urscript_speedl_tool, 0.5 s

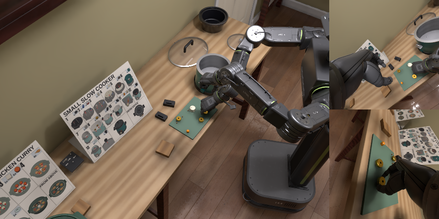R 206 1375 1020, -10 97 24, -92 0 -38, 12, tips 13 22 104, 13 55 105, 6 37 54, -8 33 49, -18 33 44. L 184 1080 927, 1 100 1, 76 0 -65, 20, tips 13 -17 104, 13 -62 105, 6 -37 62, -9 -34 55, -19 -34 49. Base. Camera 1399, 0 80 60, 100 0 0

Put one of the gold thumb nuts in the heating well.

speedl(in_tool([-0.149, -0.036, -0.134, -0.07, 0.00, -0.22]), a=5) # right
rq_move(255) # right
set_thumb([0.000, 0.000, 0.000]) # right
set_index([0.000, 0.000, 0.000]) # right
set_middle([0.000, 0.002, -0.001]) # right
set_ring([0.000, 0.001, -0.003]) # right
set_little([-0.001, 0.002, -0.002]) # right
speedl(in_tool([0.000, 0.000, 0.000, 0.00, 0.00, 0.00]), a=5) # left
rq_move(193) # left
set_thumb([0.000, 0.000, 0.000]) # left
set_index([0.000, 0.000, 0.000]) # left
set_middle([0.000, 0.000, 0.000]) # left
set_ring([0.000, 0.000, 0.000]) # left
set_little([0.000, 0.000, 0.000]) # left
set_base([0.000, 0.000, 0.000])
